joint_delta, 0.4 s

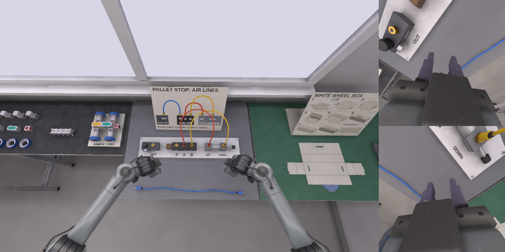R joints -9 20 -16 92 -42 -65 4, 338 -211 111, 10 4 -99, 84 -55 6, 36. L joints -6 23 -27 92 -36 -64 6, 337 178 107, 13 -4 -99, -86 -50 -9, 37. Torso joints 763. Base. Head 0 69. Camera 216 0 1020, 36 0 -93, 0 -100 0

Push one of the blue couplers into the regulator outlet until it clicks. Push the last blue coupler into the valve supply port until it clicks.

R539497437474471357486500 L535486463471442362478500 B500500500 E499500
